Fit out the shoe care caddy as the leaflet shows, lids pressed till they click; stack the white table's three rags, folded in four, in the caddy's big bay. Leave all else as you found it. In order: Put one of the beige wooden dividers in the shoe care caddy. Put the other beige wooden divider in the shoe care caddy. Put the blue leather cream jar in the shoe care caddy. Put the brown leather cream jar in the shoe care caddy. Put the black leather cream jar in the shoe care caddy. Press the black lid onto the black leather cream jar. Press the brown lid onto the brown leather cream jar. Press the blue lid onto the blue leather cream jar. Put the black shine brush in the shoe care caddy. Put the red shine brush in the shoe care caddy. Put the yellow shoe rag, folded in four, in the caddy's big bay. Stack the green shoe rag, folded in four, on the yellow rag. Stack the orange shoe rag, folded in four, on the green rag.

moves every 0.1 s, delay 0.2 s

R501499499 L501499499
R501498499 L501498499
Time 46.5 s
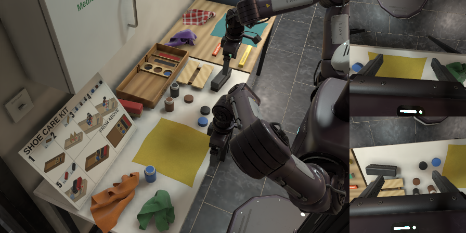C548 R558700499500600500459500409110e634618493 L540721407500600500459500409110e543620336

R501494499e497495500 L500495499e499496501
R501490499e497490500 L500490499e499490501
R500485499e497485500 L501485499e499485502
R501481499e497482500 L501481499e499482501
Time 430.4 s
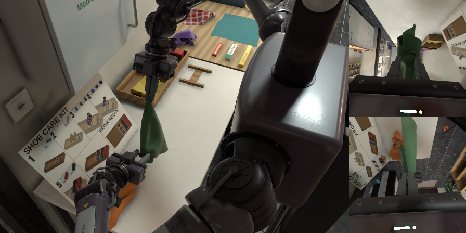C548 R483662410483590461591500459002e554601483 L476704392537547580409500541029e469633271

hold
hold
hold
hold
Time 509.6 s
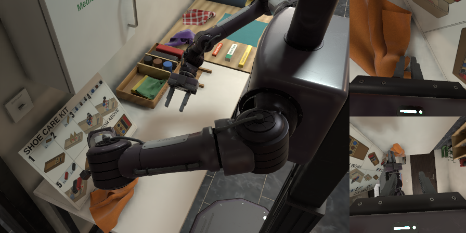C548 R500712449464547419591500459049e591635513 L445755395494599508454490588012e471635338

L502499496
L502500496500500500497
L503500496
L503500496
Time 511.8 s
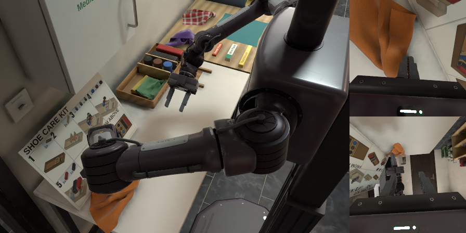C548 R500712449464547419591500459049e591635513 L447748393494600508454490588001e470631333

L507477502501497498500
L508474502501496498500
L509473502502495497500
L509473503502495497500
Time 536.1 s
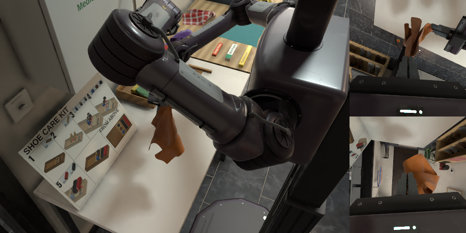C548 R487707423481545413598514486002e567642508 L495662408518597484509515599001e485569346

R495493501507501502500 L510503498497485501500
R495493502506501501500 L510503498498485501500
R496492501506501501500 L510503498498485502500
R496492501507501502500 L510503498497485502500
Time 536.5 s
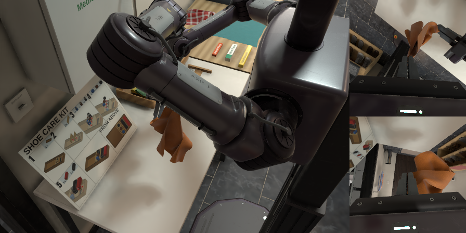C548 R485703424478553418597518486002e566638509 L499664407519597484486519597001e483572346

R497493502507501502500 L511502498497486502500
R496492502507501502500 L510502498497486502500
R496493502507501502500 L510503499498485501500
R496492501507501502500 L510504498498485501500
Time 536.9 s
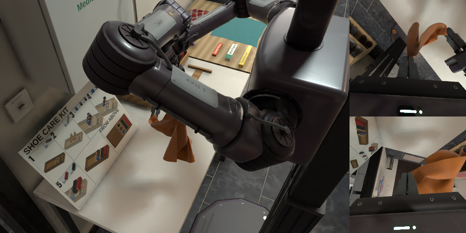C548 R483700425476561424597522487002e565635509 L503665407520597485464522591001e481574346

R496493501507501502500 L510503498497485502500e498503502
R496492502507501502500 L510503498497485502500
R497493502507501501500 L510503499497486502500
R496493502506501501500 L509504499498486502500
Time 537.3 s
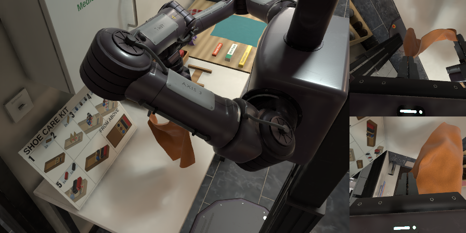C548 R481697426473568432596526488002e564632510 L507667407521597485443524579001e480577346

R496493501506501502500 L508506499498486501500
R496493501506501502500 L508507499498486501500
R497493501506501502500 L508507500498487502500
R497493501506501502500 L508506500497487502500
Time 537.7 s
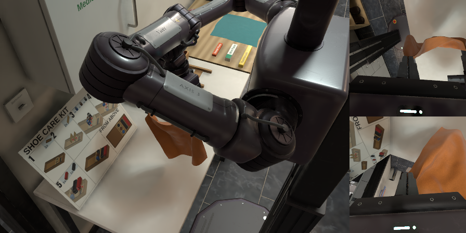C548 R479694428470573439595529489002e562630510 L511669407522597486427525563001e478580346

R497493501506501501500 L508506500497487501500
R497494501506501501500 L507507500498487501500
R496493501506501502500 L507507500498486502500
R497493501506501502500 L507507499498486502500
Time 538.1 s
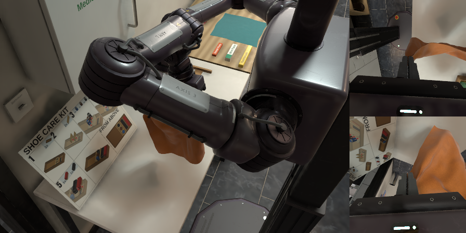C548 R477692429468578446594532490002e560627509 L514672408522597487415526546001e477583348

R497493501506501501500 L508506499498487502500e499504503
R497494502506501501500e491489497 L508506500498487501500
R497493502506501502500e492490497 L508507500498487501500
R497493501506501502500 L508507500498487502500
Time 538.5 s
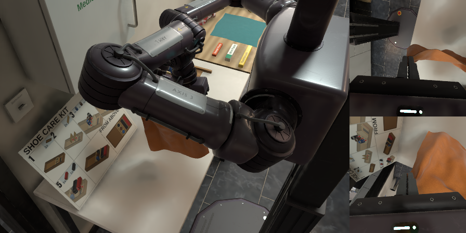C548 R475689430465582454593535492002e557624508 L517676408522597488407525526001e475586349

R497493501506500501500 L507506500498487502500
R497493501506500501500 L507507500498487501500
R496493501505501502500 L507507500497487501500
R497494501505501502500 L507506500497487502500
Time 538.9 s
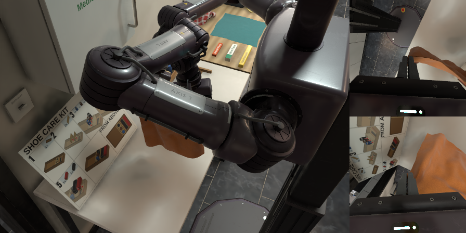C548 R473686431463585462592538494002e554620507 L520679408522597489403523505001e475589351

R498494502505501501500 L507505500498488502500
R499495501504501501500 L507505499499491501500
R498496500503501501500 L504503499499494500500
hold
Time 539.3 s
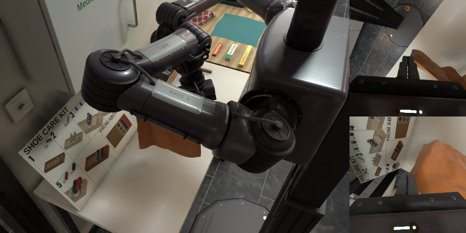C548 R472684432461587469592540496002e551618506 L523682409522597490403520485001e474593353

hold
L502500498500500500500
hold
hold
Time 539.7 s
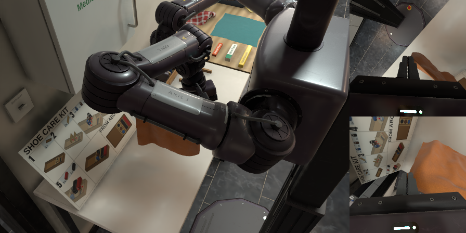C548 R471683432460587472591541496002e550617505 L523683409522597490404520480001e474594354

hold
hold
hold
hold
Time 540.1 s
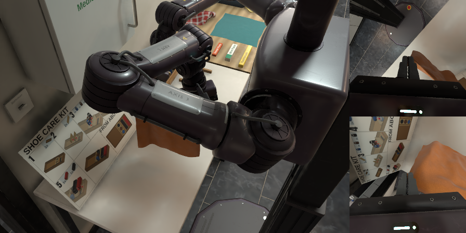C548 R471683432460587472591541496002e550617505 L524683409522597490404519480001e474594354

hold
hold
hold
hold
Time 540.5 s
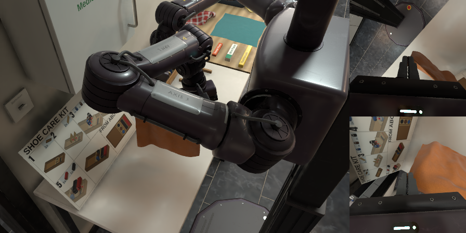C548 R471683432460587472591541496002e550617505 L523683409522597490404519480001e474594354

hold
hold
hold
hold
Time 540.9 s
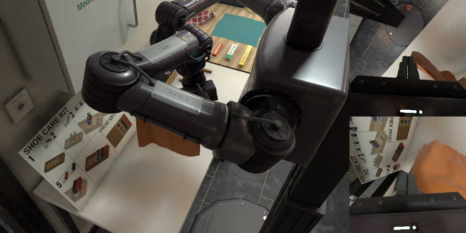C548 R471683432460587472591541497002e550617505 L524683409522597490404519480001e474594354

hold
hold
hold
hold
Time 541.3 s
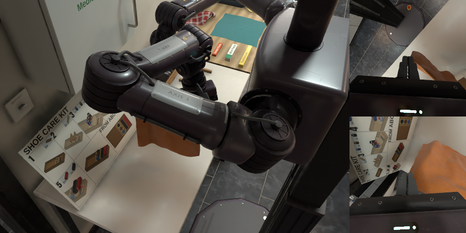C548 R471683432460587472591541497002e550617505 L524683409522597490404519480001e474594354

hold
hold
hold
hold
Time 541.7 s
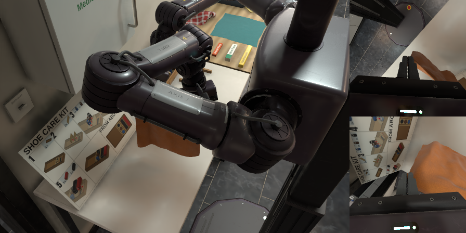C548 R471683432460587472591541497002e550617505 L524683409522597490404519480001e474594354

R500500500 L502500499
R500501500500500501500 L502502499
R500506500501498501500 L501506499501500499500
R501510500502497501500 L501511499502500499500
R501514500502497501500 L501515500502500499500
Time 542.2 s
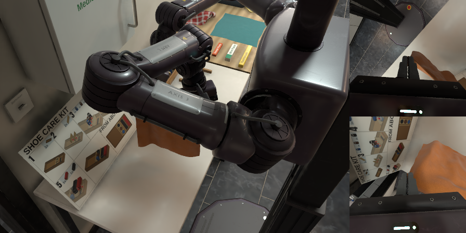C548 R471683432460587471591541497002e550617505 L524683409522597490404519480001e474594354

R501517500502496502500 L500517501503499499500e498508499
R502519500502495502500 L500519501503499499500
R503518501502495502500 L500518501503500500500
R505516504503495501500 L501516503503500500500
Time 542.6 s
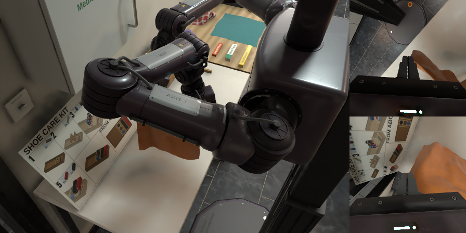C548 R472690432460587472591542503002e550620505 L523689410523597494404521480001e472597354

R505513506503495501500 L503514506504499499500
R506511509503495501500 L505512511504499499500
R507510513504494501500 L507510513504499500500
R508509515505493501500 L508508515505499500500
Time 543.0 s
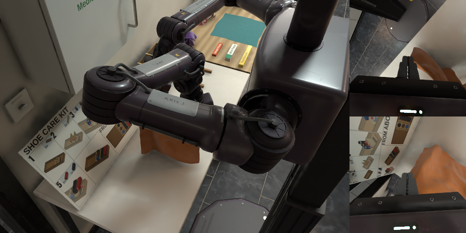C548 R473697434461588472589544512002e552623506 L524697412524597498405523480001e471603354

R508508515505493501500 L508508515505499500500
R508508515505494501500e508495505 L508508515505499499500
R508508514504494501500e508496504 L507508514506499499500
R507508514504494501500 L507509514506499500500
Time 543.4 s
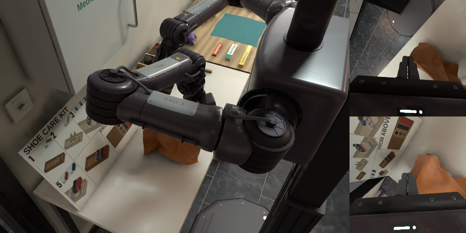C548 R476701441462589474587544524002e556623508 L527701419524597505405525480001e472607358

R508509514504494501500 L507509514506499501500
R508509515504494501500 L508508514506499501500
R508509514504494501500 L508508514506499501500e501507506
R507509514504494501500 L508509514506499501500e503507509
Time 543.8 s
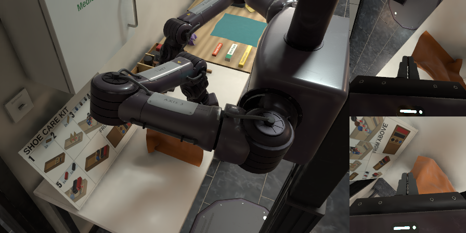C548 R479706448463590476583543534002e560622510 L529706426524596514405527481001e472611361

R507509514504494501500 L507509514506499501500
R507509513504494501500 L506510513506499501500
R507510512503495501500 L507511512506499501500
R506511512503496501500 L506511512506499502500
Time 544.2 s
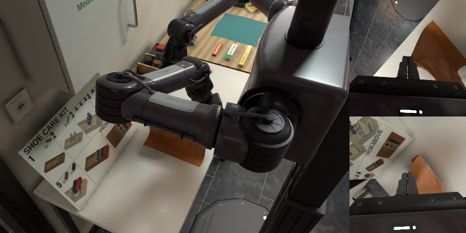C548 R482710455464591478579542544002e565622511 L533710433523595522405527483001e473615365

R506512512503496501500 L506512511506500502500
R507513511503496500500 L506513511506500502500
R506513511503496500500 L506513511506499502500
R505511509503496501500 L506510509505500502500e504509507
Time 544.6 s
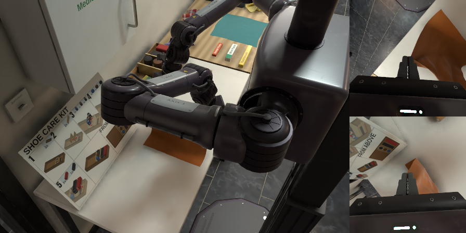C548 R485715461464591480575541552002e568623512 L535715438520593531405526484001e474620368

R504508507503497501500 L504508507504500501500e503504506
R503504504502498500500 L503505504e502504503
R502501501 L501501501501500501500
R501500499
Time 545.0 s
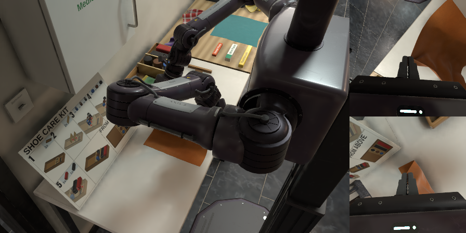C548 R487721465464592482572539558002e570625513 L538721443518591537404525486001e476624371

hold
hold
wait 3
B501495500
B501486500
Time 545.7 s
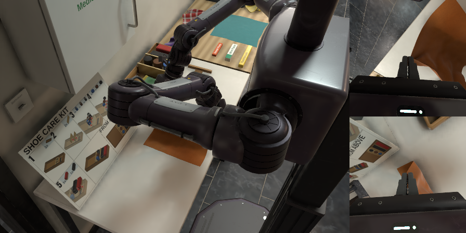C548 R487721466465592482571539558002e570625513 L538721444517591538404524486001e476625371

B502476500
B503467500
B504460500
B505454499
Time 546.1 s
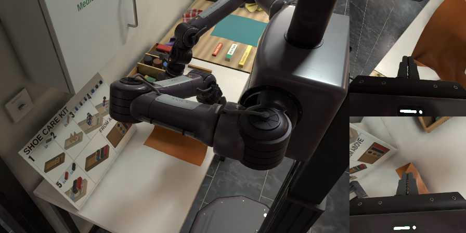C548 R489721470465592482571538559002e572625518 L539721448517591539404524486001e478625377

B505449499
B505447500
B506447500
B506447500
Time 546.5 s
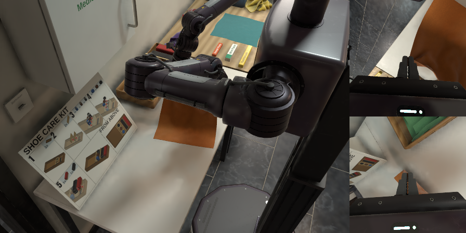C548 R496721491465592482572539558002e579625538 L546721468517591538404524486001e485625396

B505450500
B504455500
B504461499
B503468499
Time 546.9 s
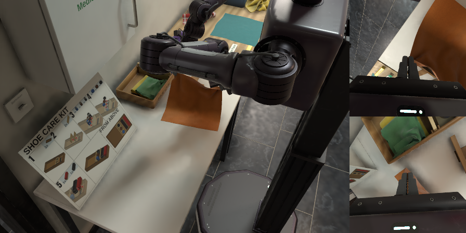C548 R503721514465592482571539558002e586625560 L553721491517591538404524486001e492625418

B502477500
B501487500
hold
hold
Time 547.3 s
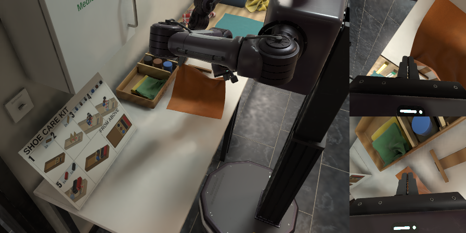C548 R508721528465592482571539558002e590625574 L558721505517591538404524486001e496625432

hold
L501500500
hold
hold
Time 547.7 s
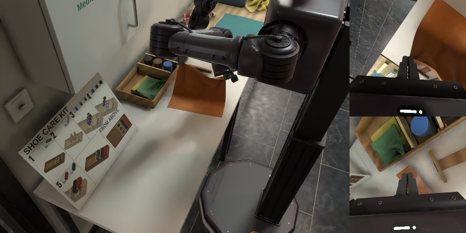C548 R508721528465592482572539558002e591625575 L558721505517591538404524486001e497625433

hold
hold
hold
hold
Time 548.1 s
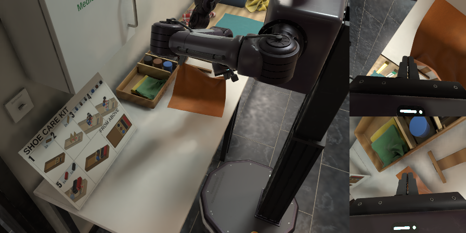C548 R508721529465592482572539558002e591625575 L559721506517591538404524486001e497625434

hold
L501500500
R501501499 L501501500
R500504498 L502504502
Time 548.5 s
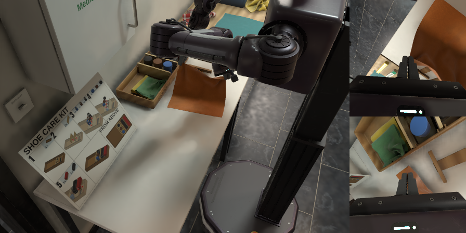C548 R508721528465592482572539558002e591625575 L558721506517591538404524486001e497625434

R499507496501500500500 L503507505500499500500
R498510496 L503510508500498499500
R498512496502499499500 L503512509
R498512495 L504512508500498499500
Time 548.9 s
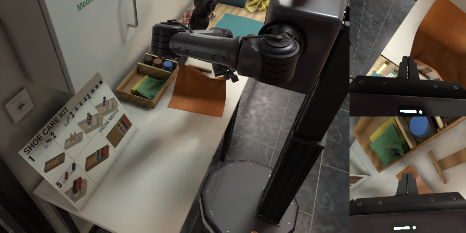C548 R508723528465592482572539558002e590626575 L559723508517591538404524486001e498627435

R498511493502499499500 L503511505501497499500
R498509490504498499500 L501510498501496499500
R497508488505498498500 L499508492500495498500
R497507485505498498500 L497508487500494497500e496505490
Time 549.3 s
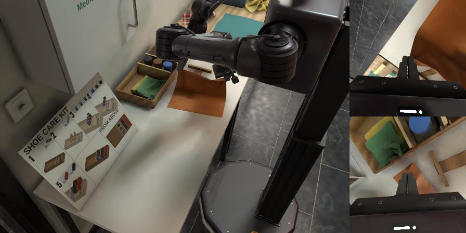C548 R507729526467593484571536560002e586629573 L560729512517591539405526483001e500632437

R497507484506497497500 L497507485500493496500
R497506485507497497500 L497506485500493496500
R497506485507497497500 L497506484500493497500
R497506485506497497500 L498506484500493497500
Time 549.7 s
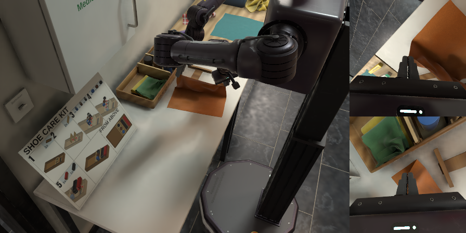C548 R505733520470595490570529565002e577631569 L559733507518590540408530474001e499634433

R498507485506497497500 L497507485500493497500
R498508486506497498500 L498508486500493497500e496505486
R497508485506497498500 L498509486500493497500e497505487
R497509486507497497500 L497510487500493496500
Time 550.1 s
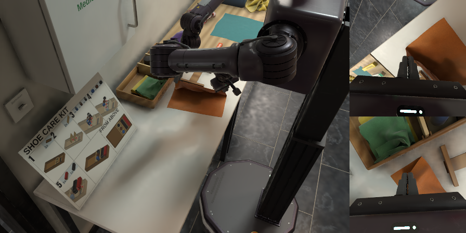C548 R504736514475597498568519571002e567633562 L558736501518589542413534464001e496638426

R498510487507497497500 L497510487500493496500
R498510487506497497500 L498511487500493497500
R498511488506497497500 L499512488501492497500e501514481
R499512490507497497500 L499513490501492496500e503519476
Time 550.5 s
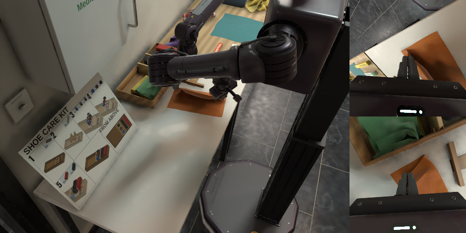C548 R502740508479598507565509575002e558636554 L556740495518588544419538455001e495641419

R499513491507497497500 L498513490500492496500e503516480
R498514491507497497500 L498514491500492497500e503512486
R499513492506497498500 L499514492500493497500
R499511494505498498500 L499512494500494497500
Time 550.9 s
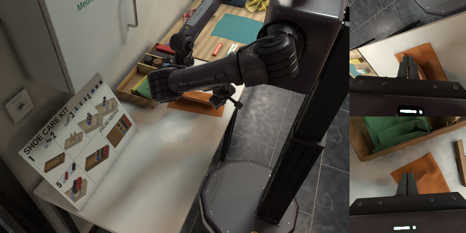C548 R501746504483597515562498579002e551639544 L555746490517587546428543446001e496648411

R500510496504498498500 L500510496500495498500
R501506497503499499500 L500506497500497499500
R501502499 L501503499e502505494
Le502504495
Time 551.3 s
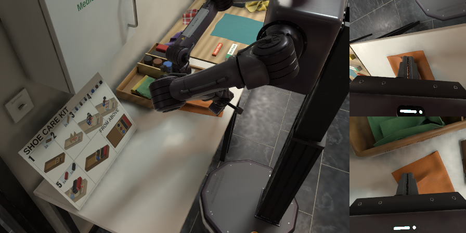C548 R500752501486596522559490580002e547643535 L554752488516586548435546439001e498652407

hold
hold
hold
hold
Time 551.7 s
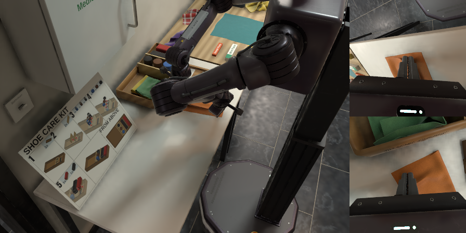C548 R500753501486596524559489580002e547644534 L554753487516586548436546439001e499654405

hold
R501499501 L502499501
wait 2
L501500500
hold
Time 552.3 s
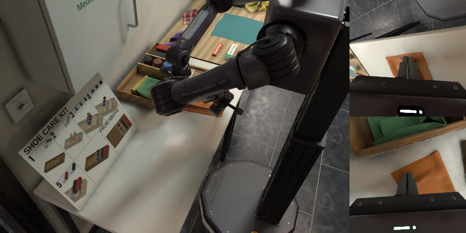C548 R500753501486596523559489580002e547643534 L555753488516586548436546439001e499654405

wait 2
L501500499
R501500499 L501500497
R500501497 L501499496
R499501496 L501499495
R500500496 L500500495
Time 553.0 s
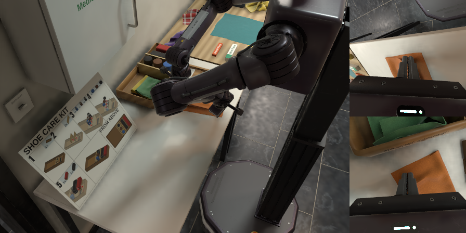C548 R500753501486596523559489580002e547644534 L555753487516586548436546439001e499654405

R500500498
L501500499
hold
hold
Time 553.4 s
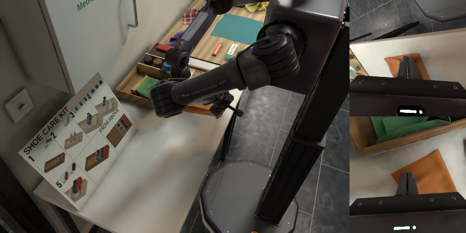C548 R500753499486596524559489580002e546644532 L554753486516586548436546439001e498653404

R501499500500500500490 L501500499500500499490
hold
R500499500500500500514 L501499500500500500514
R500499500500500500508 L501499500500500501508
hold
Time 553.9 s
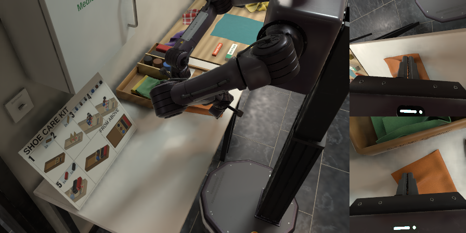C548 R500753499486596523559489580002e546644532 L554753485517586548436546439001e498653403

hold
L501499500
R502500499
hold
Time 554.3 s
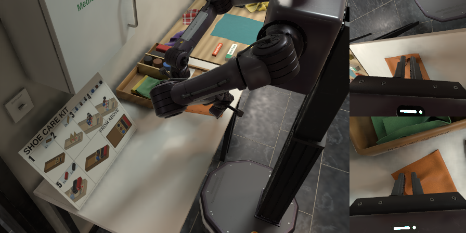C548 R499753499486596523559489580010e546644532 L554753485516586548435546439009e498653403

hold
R501499500500500500509 L501499500500500500509
L501499499
hold
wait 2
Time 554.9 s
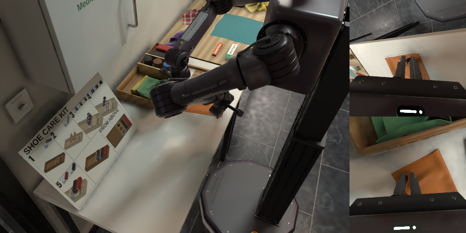C548 R500753499487596523559489580009e546644532 L554752485516586548436546439009e498653403

hold
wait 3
R501499500500500501504 L501500500500500500504
hold
L501499500
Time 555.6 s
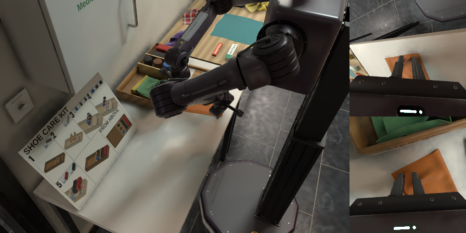C548 R500753499487596523559489580018e546644532 L554752485516586548436546439018e498653403

hold
R501500500500500500497 L500500500500500500504
hold
hold
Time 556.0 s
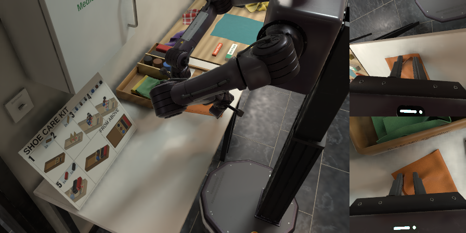C548 R500753499486596523559489580022e546644532 L554752485516586548436546439022e498653403

hold
hold
L501499500500500500503
hold
